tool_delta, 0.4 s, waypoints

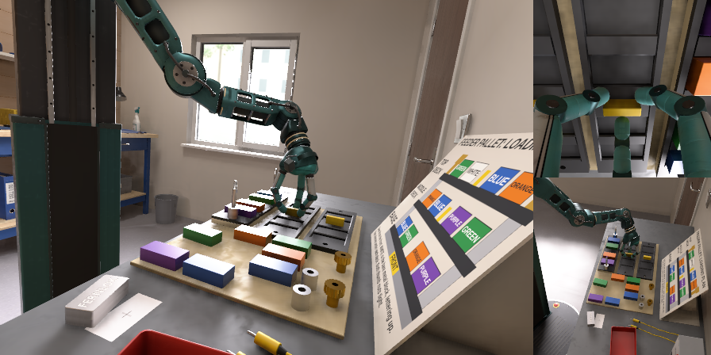R 90 194 686, -1 100 0, -62 0 78, 34, tips 0 -25 153, 22 13 153, -22 13 153. Base. Camera 235, 2 17 98, 99 -10 0

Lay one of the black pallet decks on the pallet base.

R500500503500500500501t500500500i501500500m500500500 B500500500
